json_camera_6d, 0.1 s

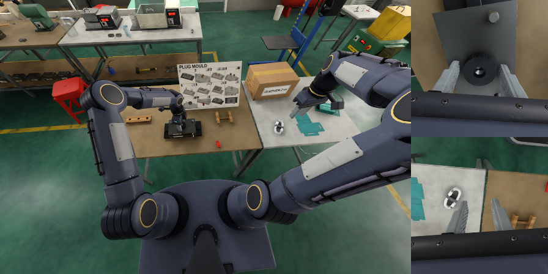R 400 -99 597, 0 50 86, -97 22 -13, 36. L -152 -77 858, 1 50 86, 14 -86 50, 62. Base. Camera 786, 0 -50 -87
{"right": {"position": [0.400, -0.099, 0.597], "rotation": [0.258, 0.836, -0.485, -0.966, 0.223, -0.130], "gripper": 0.036}, "left": {"position": [-0.152, -0.077, 0.858], "rotation": [-0.990, -0.118, 0.076, 0.140, -0.857, 0.497], "gripper": 0.062}, "base": [0.000, 0.000, 0.000]}

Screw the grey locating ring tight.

{"right": {"position": [0.400, -0.099, 0.597], "rotation": [0.258, 0.836, -0.484, -0.966, 0.223, -0.130], "gripper": 0.036}, "left": {"position": [-0.151, -0.077, 0.858], "rotation": [-0.940, 0.298, -0.167, -0.341, -0.813, 0.472], "gripper": 0.062}, "base": [0.000, 0.000, 0.000]}
